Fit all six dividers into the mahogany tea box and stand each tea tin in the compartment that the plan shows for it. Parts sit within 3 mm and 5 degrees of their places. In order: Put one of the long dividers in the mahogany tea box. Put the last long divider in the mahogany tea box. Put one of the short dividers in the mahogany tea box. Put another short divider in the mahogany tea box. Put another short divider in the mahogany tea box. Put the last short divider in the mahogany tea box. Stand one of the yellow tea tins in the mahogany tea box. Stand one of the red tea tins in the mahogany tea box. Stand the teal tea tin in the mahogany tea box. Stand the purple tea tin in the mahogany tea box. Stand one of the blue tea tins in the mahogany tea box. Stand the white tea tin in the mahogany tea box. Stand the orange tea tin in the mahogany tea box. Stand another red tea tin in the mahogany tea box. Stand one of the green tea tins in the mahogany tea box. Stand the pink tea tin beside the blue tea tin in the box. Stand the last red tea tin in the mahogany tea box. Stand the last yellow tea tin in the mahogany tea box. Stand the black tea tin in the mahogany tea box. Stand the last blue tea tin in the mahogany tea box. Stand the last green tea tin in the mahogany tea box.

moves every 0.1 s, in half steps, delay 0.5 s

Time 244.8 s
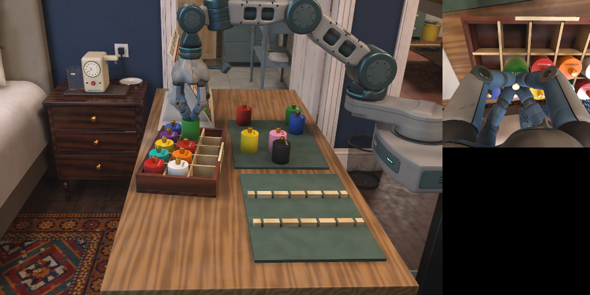C525 R482608543499600499423499436008t500486656i513500656m500513656r486500655e554540552

R498510502
R500510500
R500512500
R500512500
R500510500
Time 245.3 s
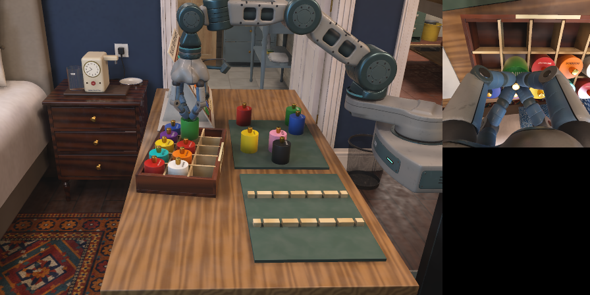C525 R482609544499600499423499436008t500486656i513500656m500513656r486500655e554540552

R500510500
R500510500
R500510500
R500510500
